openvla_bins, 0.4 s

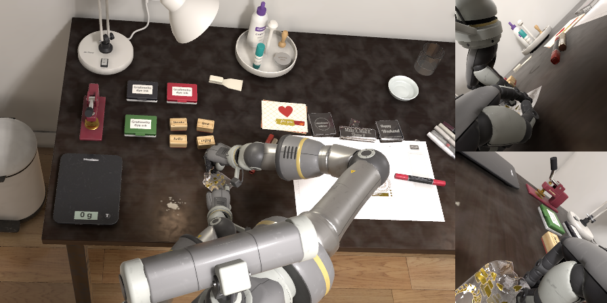R -48 51 1888, -23 48 85, -82 -56 10, 0, tips 11 31 106, 18 43 106, 3 44 106, -11 43 102, -23 44 92. L -20 148 1858, -13 23 97, -6 97 -24, 0, tips 27 -65 80, 24 -92 102, 5 -33 54, -8 -32 50, -18 -32 46. Camera 2360, 12 -56 -82

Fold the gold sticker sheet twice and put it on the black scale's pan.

124 126 128 125 126 113 10 129 125 126 128 134 127 128 132 128 128 132 128 128 132 128 129 126 125 128 128 128 0 128 128 128 128 128 128 128 128 128 128 128 128 128 128 128
